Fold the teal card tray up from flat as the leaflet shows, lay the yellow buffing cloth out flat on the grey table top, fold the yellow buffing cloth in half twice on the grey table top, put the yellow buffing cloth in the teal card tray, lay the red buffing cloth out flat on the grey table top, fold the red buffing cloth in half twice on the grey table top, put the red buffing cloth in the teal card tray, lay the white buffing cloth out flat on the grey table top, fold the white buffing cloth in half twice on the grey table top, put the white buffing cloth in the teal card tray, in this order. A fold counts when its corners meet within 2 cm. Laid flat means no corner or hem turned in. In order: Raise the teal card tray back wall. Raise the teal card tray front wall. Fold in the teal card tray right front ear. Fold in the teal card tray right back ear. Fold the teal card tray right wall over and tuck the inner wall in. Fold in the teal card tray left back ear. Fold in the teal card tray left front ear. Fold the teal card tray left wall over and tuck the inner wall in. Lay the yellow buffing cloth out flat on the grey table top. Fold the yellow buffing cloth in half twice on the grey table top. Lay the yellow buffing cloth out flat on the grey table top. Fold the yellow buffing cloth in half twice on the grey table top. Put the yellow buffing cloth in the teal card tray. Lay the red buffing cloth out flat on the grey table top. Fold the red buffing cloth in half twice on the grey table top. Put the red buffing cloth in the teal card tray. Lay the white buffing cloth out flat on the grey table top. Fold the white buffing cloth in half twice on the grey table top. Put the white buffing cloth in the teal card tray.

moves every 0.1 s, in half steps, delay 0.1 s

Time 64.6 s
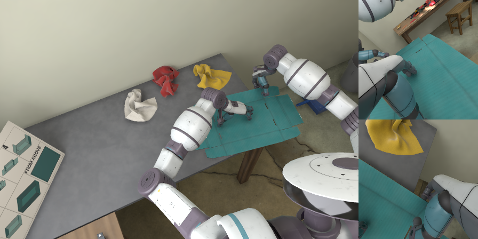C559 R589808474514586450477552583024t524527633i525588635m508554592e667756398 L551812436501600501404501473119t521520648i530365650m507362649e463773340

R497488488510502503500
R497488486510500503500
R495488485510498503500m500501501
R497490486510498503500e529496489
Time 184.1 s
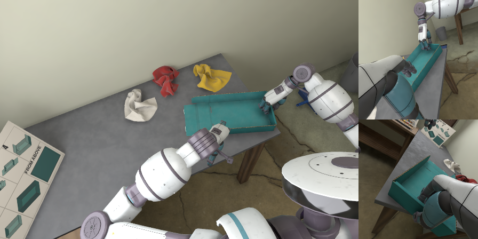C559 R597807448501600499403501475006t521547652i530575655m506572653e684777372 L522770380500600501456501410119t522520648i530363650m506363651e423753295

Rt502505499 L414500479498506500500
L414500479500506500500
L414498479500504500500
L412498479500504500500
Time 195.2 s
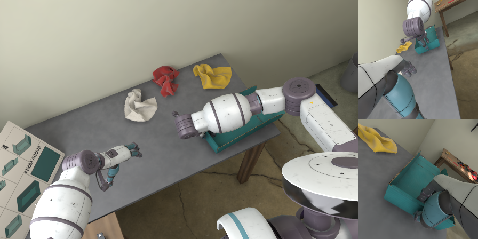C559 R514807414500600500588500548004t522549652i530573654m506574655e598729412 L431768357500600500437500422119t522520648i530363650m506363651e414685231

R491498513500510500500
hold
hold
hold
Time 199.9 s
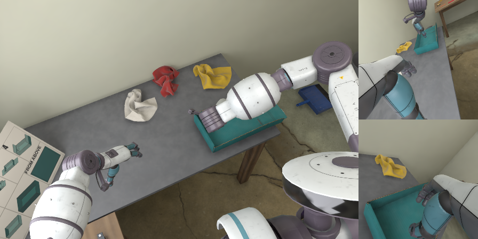C559 R534784424505599511550488586062t521517653i530599655m506600655e620687418 L431768357500600500437500422119t522520648i530363650m506363651e414686231

R560492518508468499500t501499500i500501500m500501500e579466498 L527506527500508500500t500494502i500505502m500503501
R569502515508468499500t501495500i500504500m500504500 L548514545500512500500t500497501i500502501m500503501
R573504516508468499500t500499500i500501500m500501500 L558516558500514500500m500501500
R575504514508468499500t500496500i500504500m500504500e600480488 L562516565500516500500t500492503i500505502m500503501
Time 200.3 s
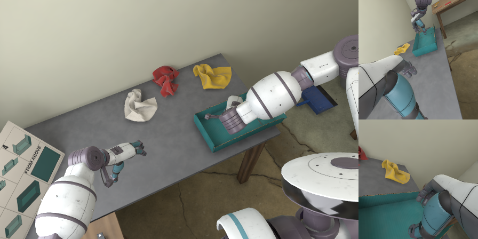C559 R545783428504598517530482594066t521515653i530602655m506602655e633682417 L437769362500600500434500425119t522517649i530367651m506365652e411693235

R575502514508468499500t500499500i500501500m500501500 L562516563500516500500t500501500i500501501
R573502512508468501500t500496500i500504500m500504500e623510477 L564514561500516502500t500499502i500503502m500503503
R575510510506468501500t500499500i500501500m500501500e648548469 L568522559500518502500t500500501i500502501m500503502e499604584
R577504514508468501500t500496500i500504500m500504500 L568514565500518500500t500497502i500505502m500504501
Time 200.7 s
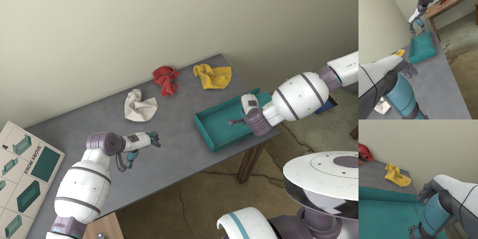C559 R560784431501597524507476597073t521512653i530605655m506605655e655680414 L450773375500600500425500433119t521516651i530369653m506368653e409715250

R576498520510468501500t500499500i500501500m500501500e661558440 L565508569500516500500t500496501m500505500
R577508514508468501500t500496500i500504500m500504500e667580425 L565522567500516500500t500496501i500503501m500505500
R579510516508470501500t500493500i500506500m500506500e660572412 L565520569500516500500t500494501i500504500m500504500
R579514516510472503500t500490500i500509500m500509500 L570516562500514500500t500493502i500503500
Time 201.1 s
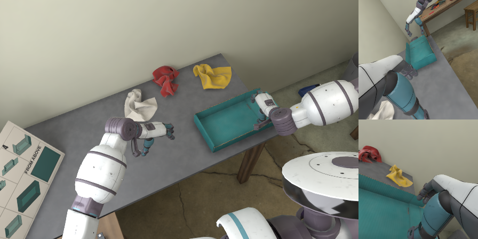C559 R578785434495596529481470594081t521508653i530609655m506609655e695696398 L465777391500600500417500445116t522511652i530375655m506375654e412736275

R579518516510476505500t500489500i500510500m500510500e623538404 L575512556500510502500t500489503i500505502m500503501
R579518516508476505500t500489500i500509500m500511500e609536399 L579512548502506502500t500499500i500499500m500501500
R577522518506478505500t500491500i500510500m500511500 L584512545502504500500t500501500i500502500m500502500
R558526520506484505500t500491499m500510500 L584508541502504500500t500499500i500504500m500502500
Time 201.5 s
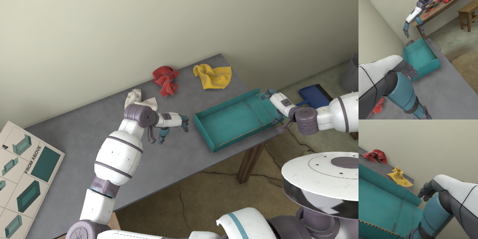C559 R594788437488594533465465587109t521493653i530622655m506623655e718702378 L481780402500600500413500450105t522503655i530378655m506377655e418745292

R534534518504490504500i500505499 L584510539500504500500t500503499i500498499m500499500
R512540519i500503499 L580510539500504500500e529524567
R502542518 L580510539500504500500
R499534514e486508517 L583510537500504500500i500499500
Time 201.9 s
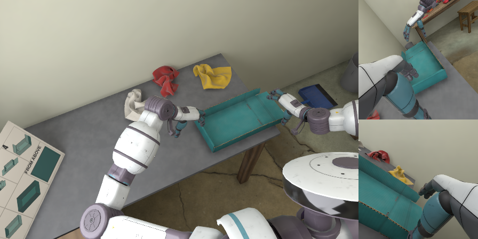C559 R600794441484592534460462583119t521487652i530629654m506630655e721705374 L497781410500600500412500453108t522506654i530377655m506377655e423750303

R499522510 L583506537502504498500
R500512504 L583506537502504498500
L582508541502504500500
L580516543e548514561
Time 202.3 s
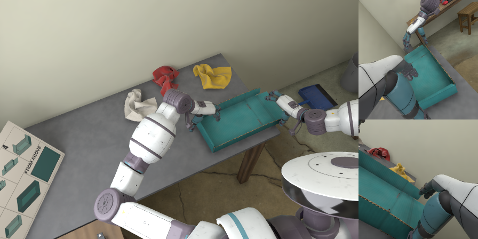C559 R600800443484593534460462584119t521486652i530630653m506630655e719707377 L514783417500600500411500455110t522507653i530376655m506377654e431755317

L574530540500502500500
L563542533
R500502500 L552558523
L529560513
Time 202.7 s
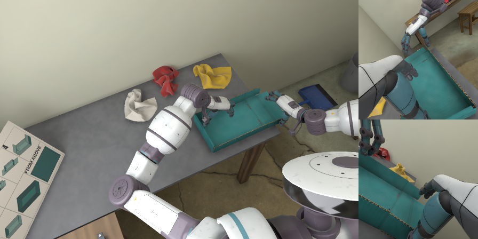C559 R600800443484592534461462584119t521486652i530630653m506630655e719706377 L530789426500600499410499457110t522507653i530376655m506377654e442759329

L514562503
L500560500
L500554498
L500546498
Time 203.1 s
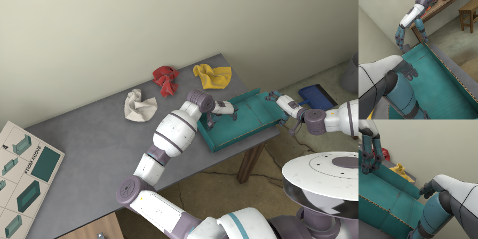C559 R600800443484592534461462584119t521486652i530630653m506630655e719706377 L534803427500600499410500457110t522507653i530376655m506377654e447766328

L500534500
L500518500
hold
hold
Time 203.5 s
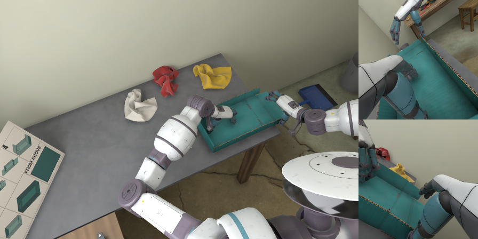C559 R600800443484592534461462584119t521486652i530630653m506630655e719706377 L534809427500600500410500457110t522507653i530376655m506377654e447768327

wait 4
L500502500
L502506500
L502508500
L500506500
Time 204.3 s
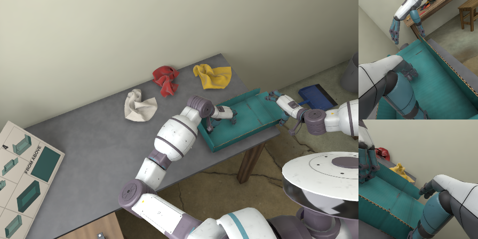C559 R600800443484592534461462584119t521486652i530630653m506630655e719706377 L535810427500600500410500457110t522507653i530376655m506377654e447768327

L498506500
L500506500
L500506500
L500500500
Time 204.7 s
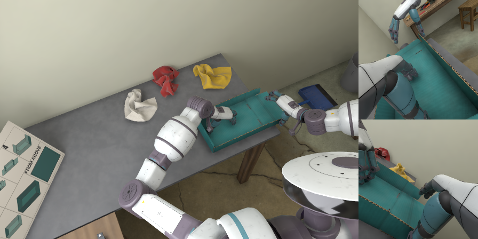C559 R600800443484592534461462584119t521486652i530630653m506630655e719706377 L534811427500600500410500457110t522507653i530376655m506377654e447769327

hold
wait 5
L500502500
L500506500
L500512500
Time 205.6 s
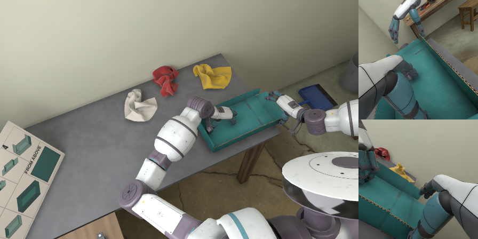C559 R600800443484592534461462584119t521486652i530630653m506630655e719706377 L534811427500600500410500457110t522507653i530376655m506377654e447769327

L500516498500500500500
L500518498
Lm500499501
L500518500
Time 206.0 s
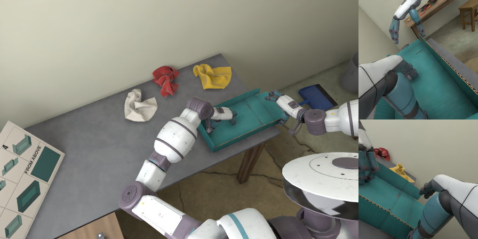C559 R600800443484592534461462584119t521486652i530630653m506630655e719706377 L535811428501600502410502457111t522508653i530376655m506378654e447769326

L498520500
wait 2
L500522498m500498502
Lt499499500
hold
Lt499498500m499497501
Lt500498501
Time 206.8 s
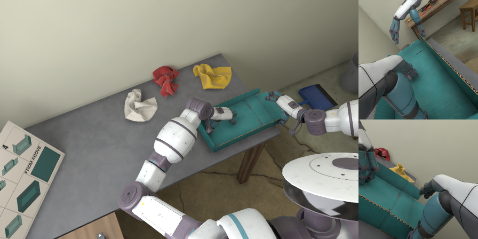C559 R600800442484592534461462584119t521486652i530630653m506630655e719706377 L535811427502600502410502457111t521508653i530376655m506378655e447770325

Lm499496501
hold
Lt500498500m500496501
hold
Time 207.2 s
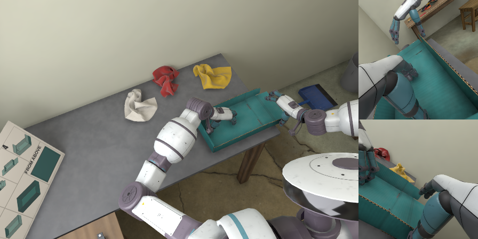C559 R600800442484592534461462584119t521486652i530630653m506630655e719706377 L535811427502600502410503457110t521508654i530376655m506378655e447770325

hold
Lm500495501
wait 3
Lt500497501
hold
Lm499495500
Lm499494500
hold
L500522500
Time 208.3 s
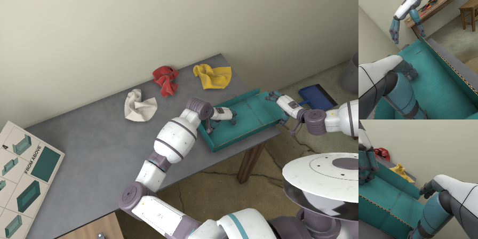C559 R600800442484592535461462584119t521486652i530630653m506630655e719706377 L534811427501600502410502457110t521507653i530376655m506377654e447770325

R497502510
R494500517
R489498527
R484496535498498500500
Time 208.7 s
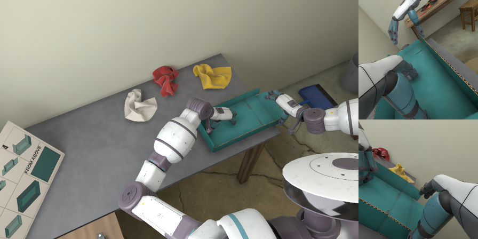C559 R599799445484592534461462584119t521486652i530630653m506630655e717706379 L534811427501600502410502457110t521507654i530376655m506377654e447769326

R482494538
R480494538e475490526 Lt500498500
R474498534
R471498531
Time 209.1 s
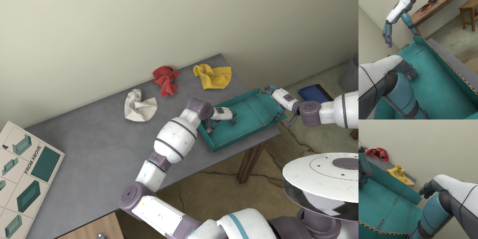C559 R595798452483593534460463584119t521485652i530630653m506630655e714705382 L534811427501600502410502457110t521507653i530376655m506377654e447769326

R469500527 Lt500498500
R465498525t501501500
R462500518
R460500514e465496531
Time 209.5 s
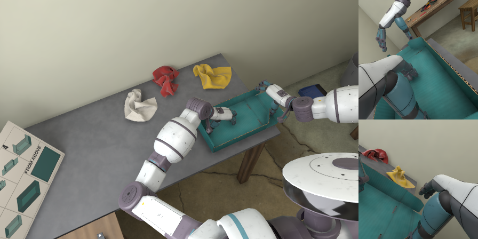C559 R588797457483593534460463584119t521486651i530630653m506630655e708704388 L534811427501600502410502457111t521508653i530376655m506377654e447769325

R461500508
R459500504t500501501 Lm499494501
R460502498 Lt501498501
R460502494t501502500e467500523
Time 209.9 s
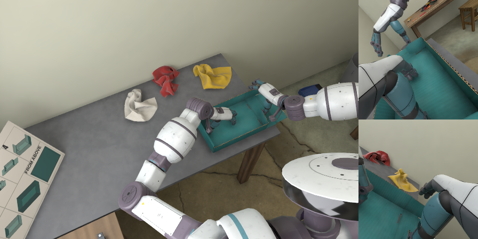C559 R580797457483593534460463583119t521486651i530630653m506630655e701704394 L534811427501600502410502457111t521508653i530376655m506377654e447770326

R461502490t501502500
R463502486
R468506479500500498500t501501500 Lt500498501
R470504477t501501500e478502516 L500524500
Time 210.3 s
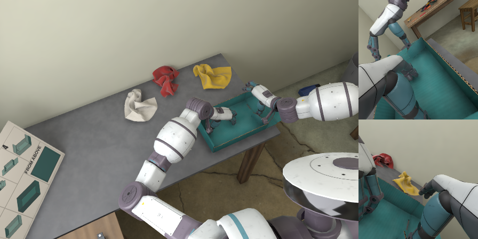C559 R572797454483593534460463584119t522488652i530630653m506630655e695705398 L534811427502600502410502457110t522507653i530376655m506377655e447769325

R476504479t501502500
R483504486t501504501 L500522500
R493504493 Lt500499500i500501500m500499500
Lt500496501i500504501m500502500
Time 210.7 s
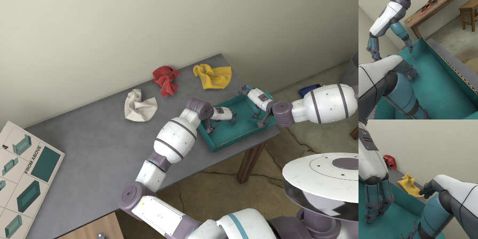C559 R568797450484593534459462583118t522491652i530630653m506630655e691706401 L534811427502600502410502457109t522506654i530376655m506377655e447769325

hold
R498502502
Lt500496501
hold
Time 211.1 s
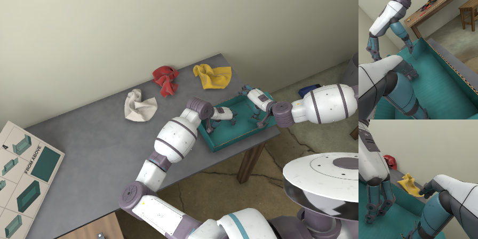C559 R567797450484593534459463583117t522493653i530630653m506630655e691706401 L535811428501600502410502457108t521507654i530380656m506377654e448769326

hold
R498504504
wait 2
Rt500501500
R500504502
Rt500499499
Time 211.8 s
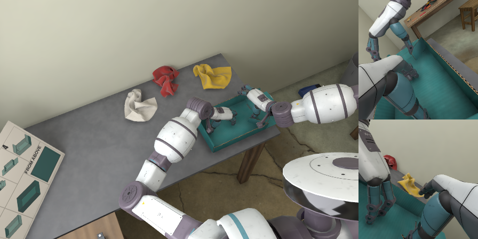C559 R567797450484593534459462583116t522494653i530630653m506630655e690706401 L535811428501600502410502457108t522507654i530380656m506377654e448769326

hold
R505500507t500499500
R513498513
R524494523500500502500e519488488
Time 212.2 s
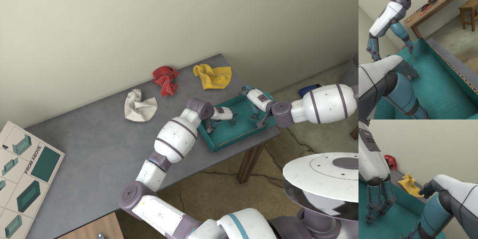C559 R567797450484593534459463583117t522493652i530630653m506630655e691706401 L535811428501600502410502457108t522507654i530380656m506377654e448769326

R531492527
R533488528t500497500
R531484527t500495500 L498522498
R529476527t499494499
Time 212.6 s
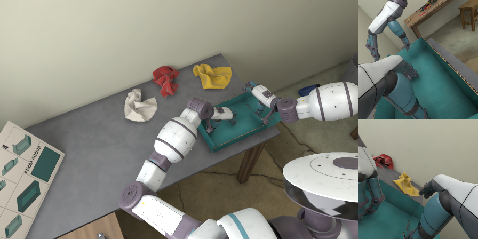C559 R573795455483593534460462583117t522493653i530630653m506630655e696704398 L535811428501600502410502457108t522507654i530380656m506377654e448769326

R524474523498498500500
R522478522494498497500e511470491
R518484522488500495500t500499500
R514492520481500490500e491462505
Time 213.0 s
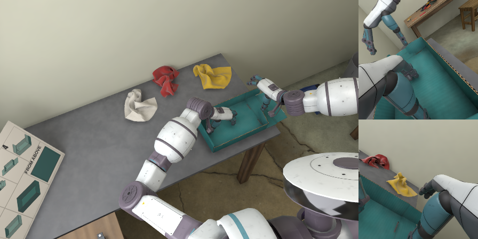C559 R579790460484593532459464584119t521487652i530630653m506630655e700700394 L535811427501600502410502457108t521507654i530380656m506377654e448769326

R510500517473500485500e483468510
R506504517469500485500e478474514
R504504519467500485500e472476517
R504510517467500485500
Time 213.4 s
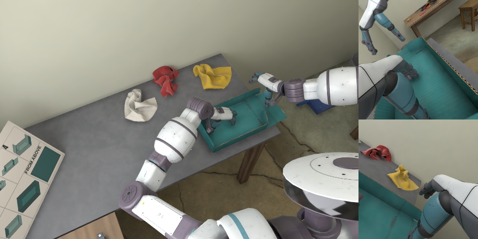C559 R582789462492598516457482588119t521486652i530630653m506630655e698693396 L535811428501600502410502457107t522507654i530380656m506377654e448769326

R500502520469500485500e457470526 L498524500
R502506520470500483500e457486526
R500506524467500485500
R497500528467502485500 L498522500
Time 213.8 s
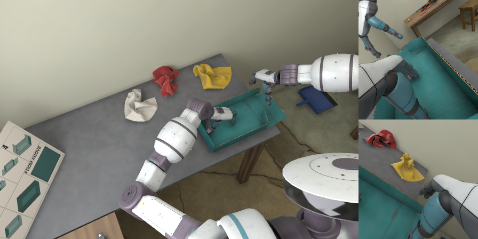C559 R583791465505599491456510589119t521486652i530630653m506630655e687688402 L535811427501600502410502457107t521506654i530380656m506377653e447770326

R499506526469502485500
R498508520473500487500
R500516516479500490500
R501528506487500493500
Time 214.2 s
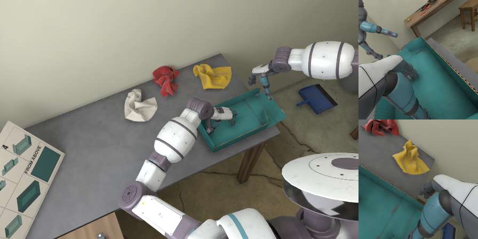C559 R583791468513595472458531585119t521486652i530630653m506630655e679687406 L535811428501600502410502457107t521507654i530380656m506377654e447770326

R504540498
R511536489e502508500
R518524484
R522512478
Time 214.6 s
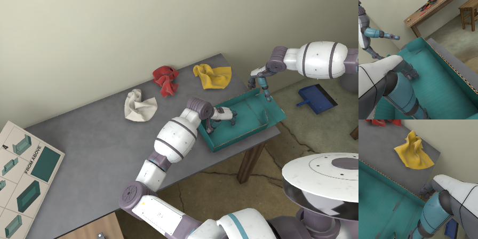C559 R584797467516593466459538583119t521486652i530630653m506630655e676690408 L535811428501600502410502457107t521507654i530380656m506377654e447770326

R523506472
R521500468
R518500466
R512498463e524490486
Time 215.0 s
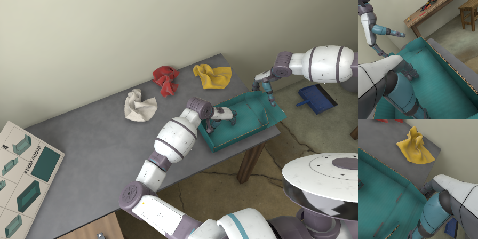C559 R589798461516593467459537583119t521486652i530631653m506630655e682689405 L535811428501600502410502457107t521507654i530380656m506377654e447770326

R506498462
R498496462
R494502459
R488500465i500498501
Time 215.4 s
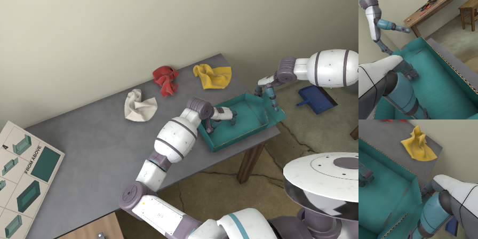C559 R591797453516593467459537584119t521486652i530631653m506630655e687688403 L535811428501600502410502457107t521507654i530380656m506377654e448769326

R481500468
R473500473e487490507
R468502475
R466502478
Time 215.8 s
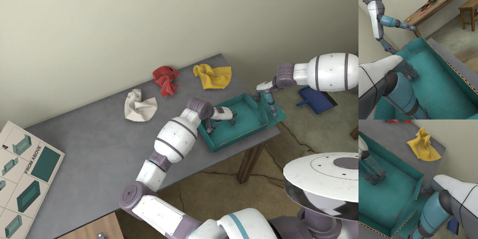C559 R587797446516593467459537584119t521486652i530629654m506630655e686687403 L535811428501600502410502457107t521507654i530380656m506377654e448769326

R465502484
R461502490
R458502494
R464502498e468496515
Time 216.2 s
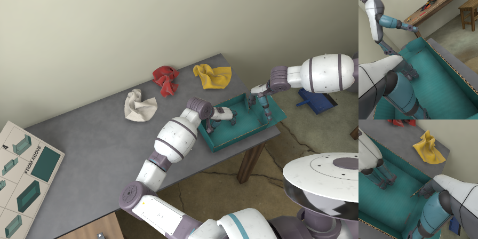C559 R580797442516593466459537583119t521486652i530629654m506630655e682687405 L535811428501600502410502457107t521507654i530380656m506377654e448769326

R474504501i501501499
R486504503
hold
Ri500505498
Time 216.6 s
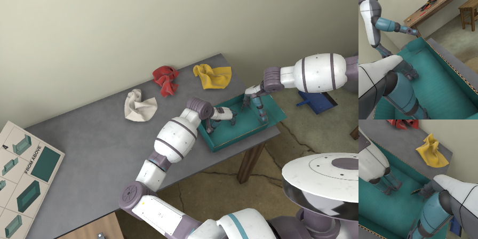C559 R574797441516593466459537583119t521486652i530626655m506630655e677687408 L535811428501600502410502457107t521506654i530380656m506377654e447770326

Ri500507498
Ri500508497
Ri501508497
R500502504
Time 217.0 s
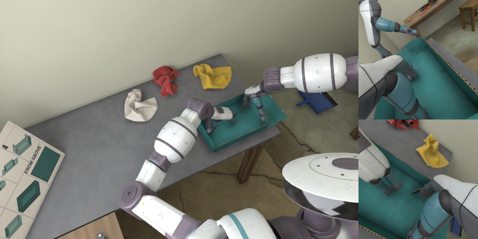C559 R574797441516593466459537583119t521486652i530628654m506630655e676687408 L535811428501600502410502457107t521506654i530380656m506377654e447770326

R502502504
Ri500506498
hold
Ri500505498
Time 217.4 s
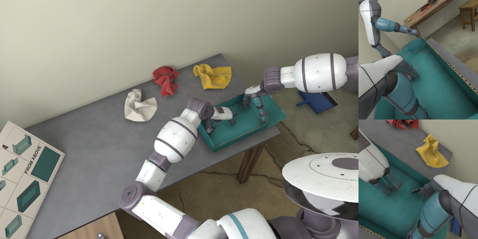C559 R574797441516593466459537583119t521486652i530629654m506630655e677687408 L535811428501600502410502457107t521506654i530380656m506377654e447770326

hold
hold
Ri500502499
Ri500502499
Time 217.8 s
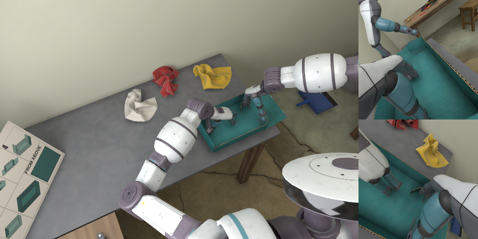C559 R574797441516593466459537583119t521486652i530631653m506630655e677687408 L535811428501600502410502457107t521506654i530380656m506377654e447770326

R506500505i500502499
R516498506
R529496509
R539494510
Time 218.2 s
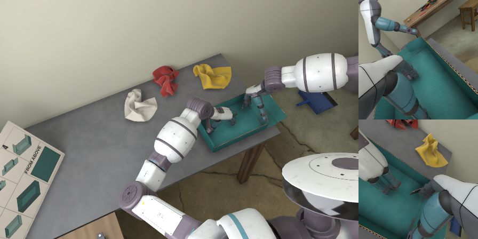C559 R576796442516593466459537583119t521486652i530629654m506630655e678687407 L535811428501600502410502457107t521506654i530380656m506377654e447770326

R541488514500500498500e530490485
R537482516i500502499
R530476517
R530476517
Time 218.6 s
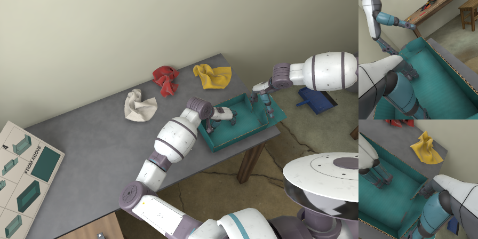C559 R585793444517593467459537584119t521486652i529627654m506630655e686685403 L535811428501600502410502457107t521506654i530380656m506377654e448769326

R528474521502498502500i500504499
R528476523504494504500
R526484521509486507500e535496477
R524492521517480510500
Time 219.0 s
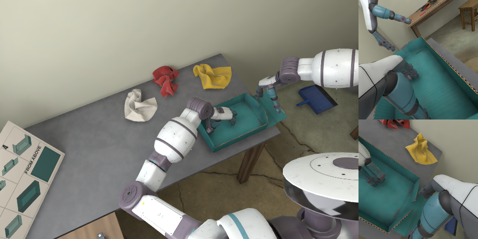C559 R590788448516594469457535583119t521486652i529629654m506630655e691684400 L535811428501600502410502457107t521506654i530380656m506377654e448769326

R524500519521478514500
R524500521522478516500
R526502521522478516500
R528504517520478516500
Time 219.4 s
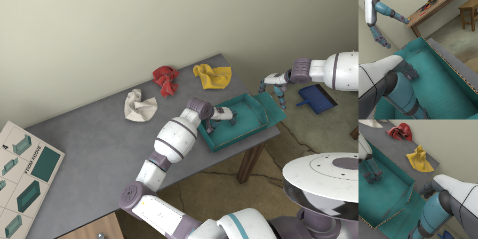C559 R596786453510599487440516578119t521486652i529630653m506630655e704688391 L535811428501600502410502457107t521506654i530380656m506377654e448769326

R537508510520480518500
R546514503520480522500
R553518497518480524500
R553520495518482524500
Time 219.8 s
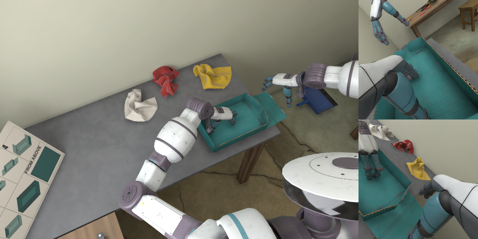C559 R602787455499600501429499570119t521486652i529630653m506630655e713693382 L535811428501600502410502457107t521506654i530380656m506377654e448769326

R551518497518482522500e555534435
R547518497516482522500
R540518500514486520500
R528518501510490515500
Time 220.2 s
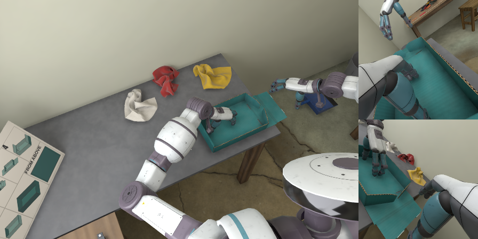C559 R613791454480597514422476557119t521486652i529630653m506630655e726700367 L535811428501600502410502457107t521506654i530380656m506377654e448769326

R520520498507492511500
R518522498505494509500
R520522498505494509500
R518520500505494511500
